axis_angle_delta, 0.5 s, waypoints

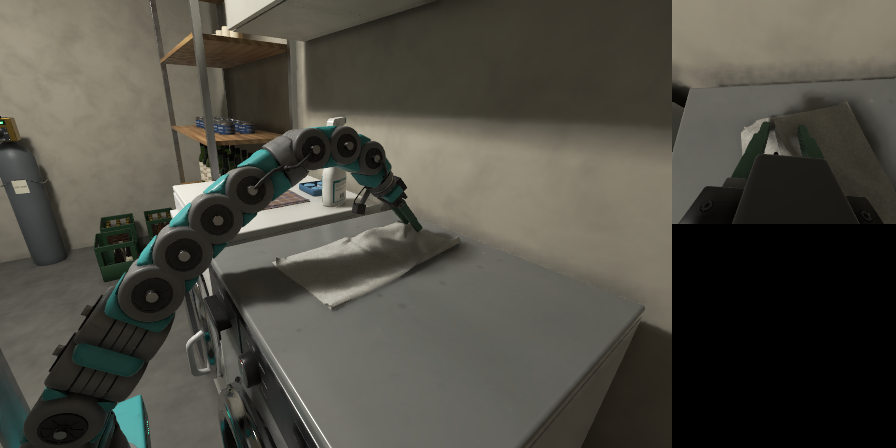R 807 -42 874, 65 -11 -75, -17 -99 0, 40. Camera 233 -537 1155, 53 77 -37, 83 -56 2

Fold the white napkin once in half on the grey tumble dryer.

position: 0.0 0.0 -0.3; rotation: -0.79 0.44 -0.43 0.2; gripper: 4.6
